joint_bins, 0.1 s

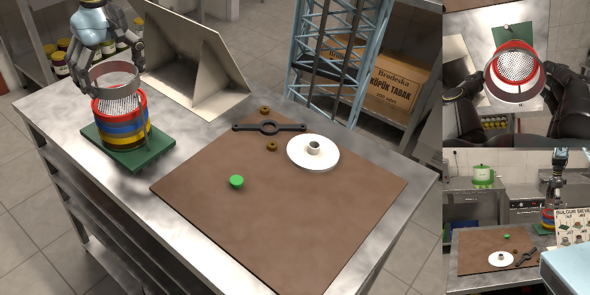R joints 7 52 -19 77 19 54 -10, 823 -249 212, 0 0 -100, 94 -35 0, 119, tips 0 -74 175, 30 59 178, 0 68 178, -30 61 178. Torso joints 667. Base. Camera 1326 393 718, -60 -40 -69, -55 84 -1

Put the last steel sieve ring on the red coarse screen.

128 130 129 129 128 126 128 174 128 128 128 128 128 128 128 128 128 128 128 128 128 128 128 128
